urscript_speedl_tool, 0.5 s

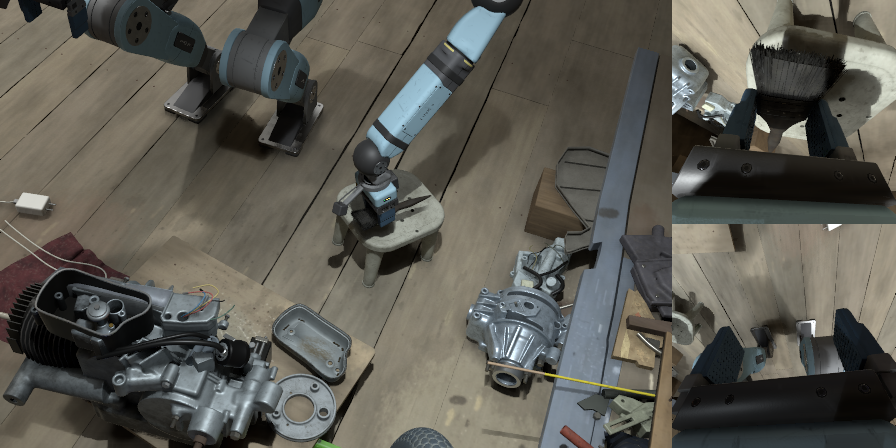R -466 832 1173, 0 100 0, -92 0 39, 94. L 188 1211 1070, 21 98 3, -47 7 88, 52. Camera 1451, 6 76 64, 100 -7 0

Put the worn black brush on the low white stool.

speedl(in_tool([0.000, 0.000, 0.000, 0.00, 0.00, 0.00]), a=5) # right
rq_move(0) # right
speedl(in_tool([-0.060, -0.008, 0.064, -0.02, 0.00, -0.09]), a=5) # left
rq_move(141) # left
